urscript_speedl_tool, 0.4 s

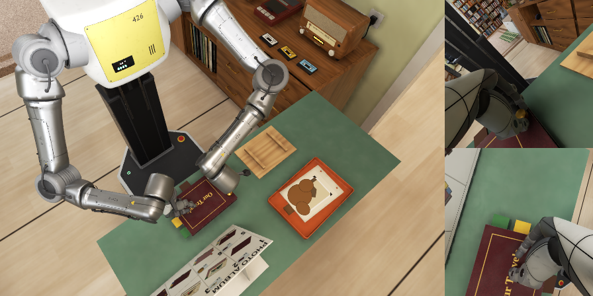R -106 1052 340, 67 70 24, -66 71 -24, 10, tips 16 32 134, 16 69 135, 7 47 81, -11 44 71. L -17 1061 475, -1 100 -1, 45 0 -89, 13, tips 16 -34 134, 26 -63 136, 7 -65 135, -11 -47 60. Base. Camera 1108, 1 87 49, 100 -1 0

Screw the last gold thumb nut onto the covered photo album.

speedl(in_tool([0.000, 0.001, -0.001, 0.00, 0.00, 0.00]), a=5) # right
rq_move(200) # right
set_thumb([0.000, 0.000, 0.000]) # right
set_index([0.000, 0.000, 0.000]) # right
set_middle([0.000, 0.000, 0.000]) # right
set_ring([0.000, 0.000, 0.000]) # right
speedl(in_tool([-0.003, 0.001, 0.000, 0.00, 0.01, 1.23]), a=5) # left
rq_move(255) # left
set_thumb([0.000, 0.000, 0.000]) # left
set_index([0.000, 0.000, 0.000]) # left
set_middle([0.000, 0.000, 0.000]) # left
set_ring([0.000, 0.000, 0.000]) # left
set_base([0.000, 0.000, 0.000])
